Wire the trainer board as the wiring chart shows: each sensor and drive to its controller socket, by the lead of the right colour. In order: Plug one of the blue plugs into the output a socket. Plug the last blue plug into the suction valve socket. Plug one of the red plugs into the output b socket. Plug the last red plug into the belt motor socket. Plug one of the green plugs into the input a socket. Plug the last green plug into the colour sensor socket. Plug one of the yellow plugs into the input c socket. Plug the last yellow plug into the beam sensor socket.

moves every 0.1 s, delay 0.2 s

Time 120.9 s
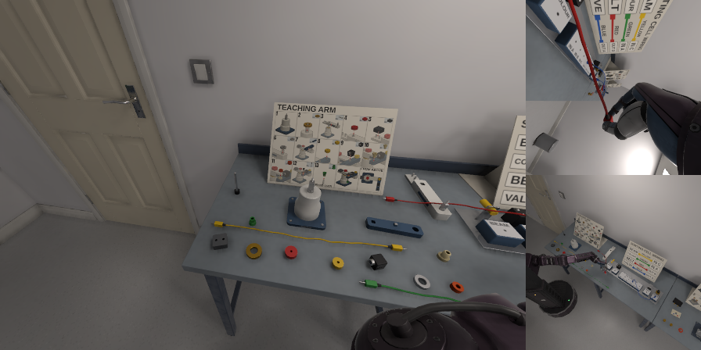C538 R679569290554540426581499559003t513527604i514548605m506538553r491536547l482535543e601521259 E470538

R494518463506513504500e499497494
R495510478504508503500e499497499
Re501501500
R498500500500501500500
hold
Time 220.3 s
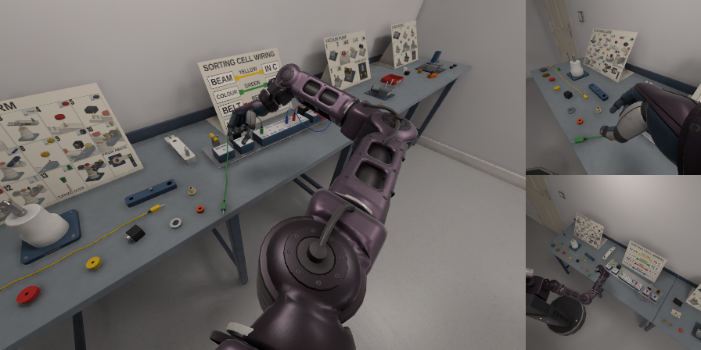C544 R482577363475578442408500540015t513520604i513559606m506536562r492534555l482533550e557554330 E432544

R490537475502481499500
R490539476502481499500
R491539478501483500500
R493539481501485500500
R496534488501491500500
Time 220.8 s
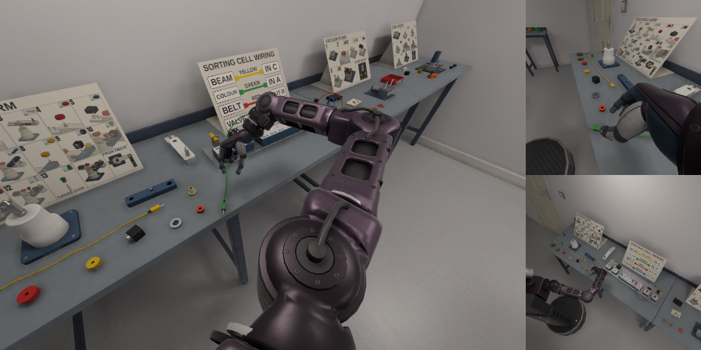C544 R478595350496579439400500507015t513520604i513559606m506536562r492534555l482533550e552555334 E432544

R498526495
R499515498
R500505499501500500500
hold
hold
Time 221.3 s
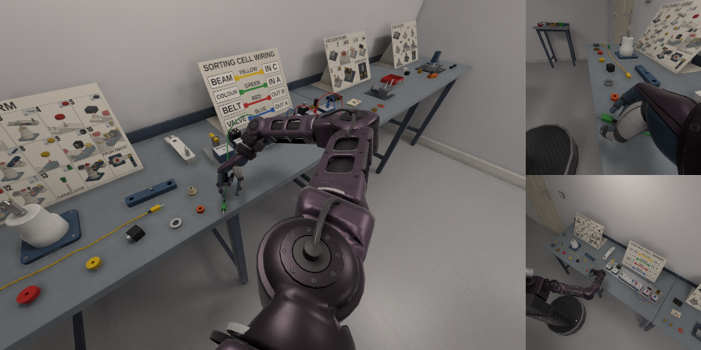C544 R476610345505580440400500493015t513520604i513559606m506536562r492534555l482533550e547555337 E432544

hold
R499500500
R498501499
R491507497
R484514494500499500500
R484518494
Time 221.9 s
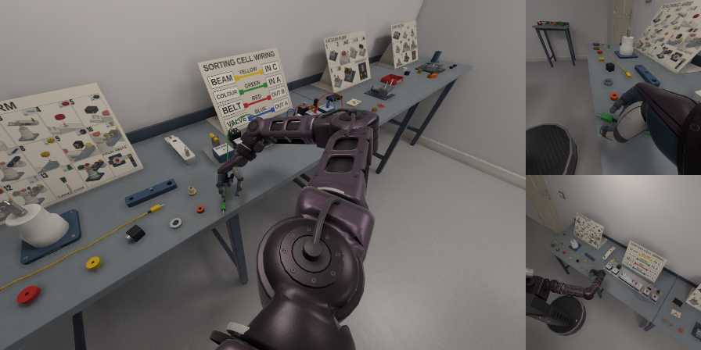C544 R476611345505580440400500493015t513520604i513559606m506536562r492534555l482533550e546555337 E432544

R489517496
R495514498
R498510499
R499505499
R500502499500500500500
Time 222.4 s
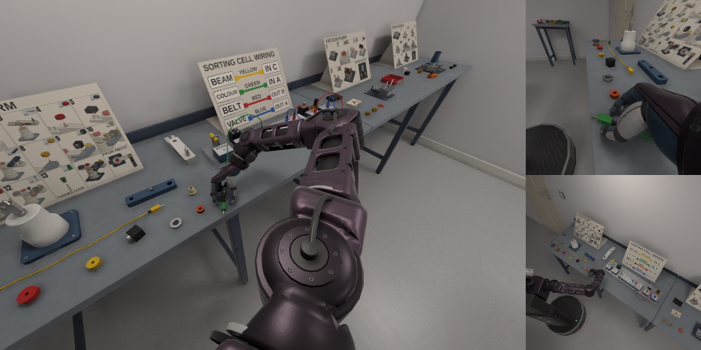C544 R470619343505580440400500492015t513520604i513559606m506536562r492534555l482533550e540556340 E432544

R500500499
Rt500505500i500494500
hold
Ri500493499
Rt500504500i501492499
hold
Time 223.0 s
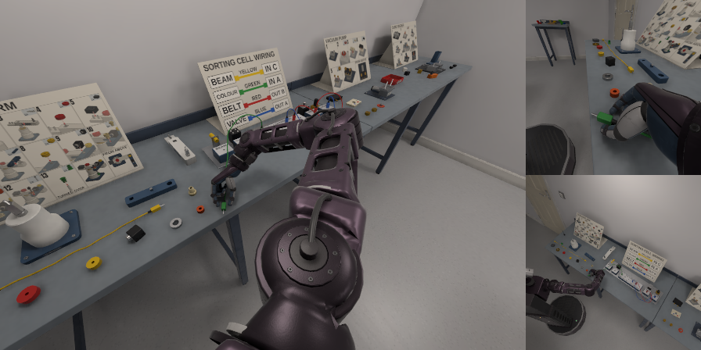C544 R470619343505580440400500492009t513524604i513555606m506536562r492534555l482533550e540556340 E432544

Rt499504500
Rt499502500i500499500
Rt500504499i500496499m500500499
Rt500509497i501491497m500500498r500500498l500501498
Rt501513495i502487495m500500497l501500498
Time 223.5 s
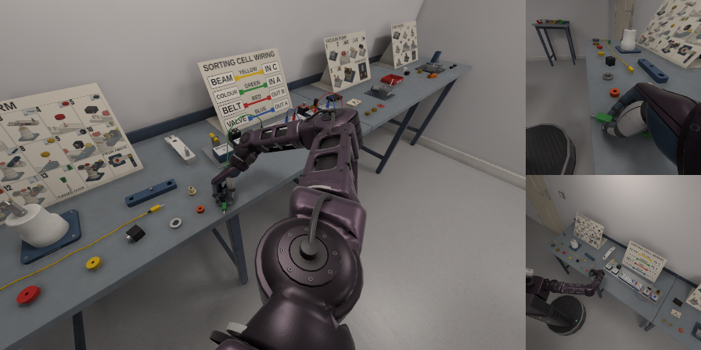C544 R470619343505580440400500492004t513526605i513549605m506536562r492534555l482533550e540556340 E432544

R500498499t500508497i501493497m500500497r500500498l501500498
R500490498t500505499i501495498m500500497r500500498l501500498
R501480497m500500497r500500498
R501470496r500500498l500500498
R502467496m500500497r500500498l500500498
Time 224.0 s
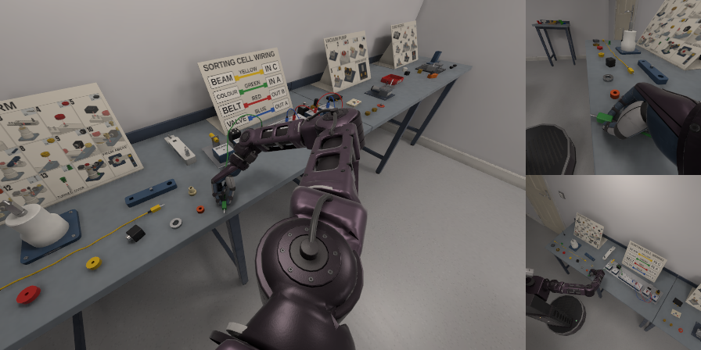C544 R471616343505580440400500492003t513527604i513548605m506537558r492534552l483533547e542555339 E432544

R501477497t501507498i501494498r500500498
Rt501509497i501492497m500500498r500501498l500501498
Rt501507498i501494498m500501498r500501498
Rt501505499i501495499
Rl500501500
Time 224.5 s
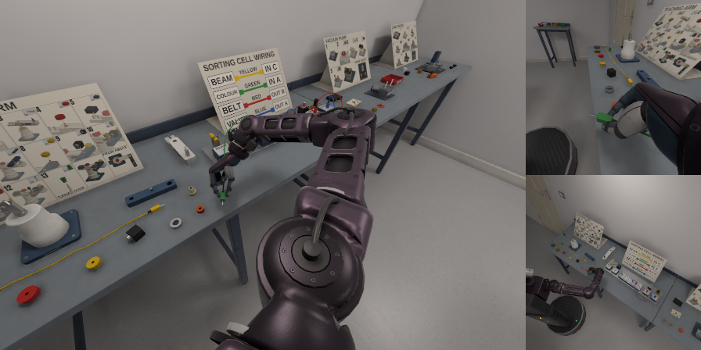C544 R471607342505580440400500492003t513527604i513548605m506537555r492535549l482534544e545555337 E432544

Rm500500501
Rt501506498i501493498
R500500500
hold
R500500499
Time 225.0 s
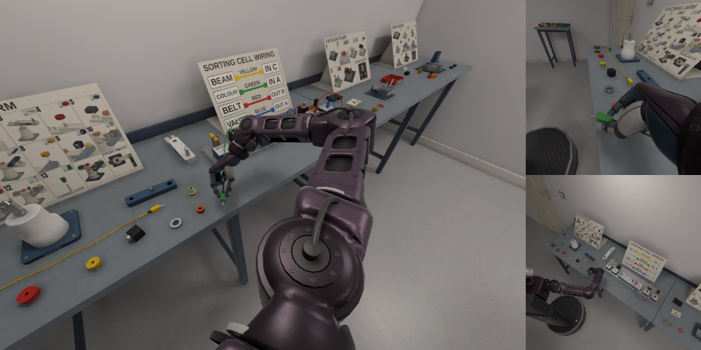C544 R471607342505580440400500492003t513527604i514549605m506537555r492535548l482535544e545555337 E432544

hold
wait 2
R499490501507501500500
R498480503514502501500
R498473503519503501500e516501490
R497472504520503501500t501508498i501492497
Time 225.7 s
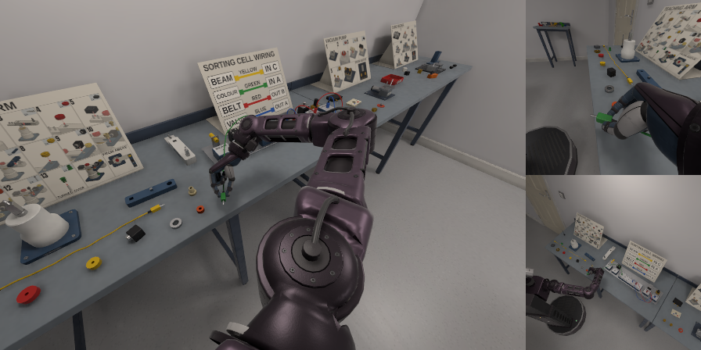C544 R471605343505583445400501492003t513527604i514548605m506537555r492535548l482535544e548554336 E432544

R498472508520503501500
R499474513520503501500t501509498i501491497m500500499r500501500
R501475520520503501500t501508498i500493498r500501499l500500499
R502477527520502500500t501507498i500494498
R503478536520502500500r499500500
